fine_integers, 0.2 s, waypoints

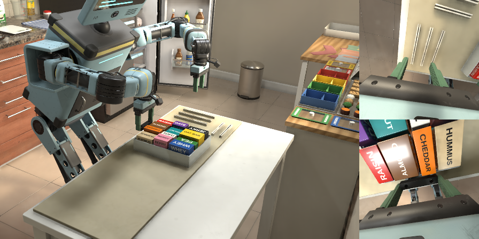R 349 -9 92, -1 0 -100, 0 -100 0, 89. L 434 351 168, 0 0 -100, -1 -100 0, 56. Base. Camera 1202 -1352 876, -41 81 -43, 88 47 5
34907,-891,9152,31385,-13,-188,8901,43409,35118,16801,31398,-134,1,5602,0,0,0

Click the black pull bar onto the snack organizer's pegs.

34919,-880,8762,31397,-64,-143,7838,43365,35123,16783,31396,-132,8,5602,-7,2,1
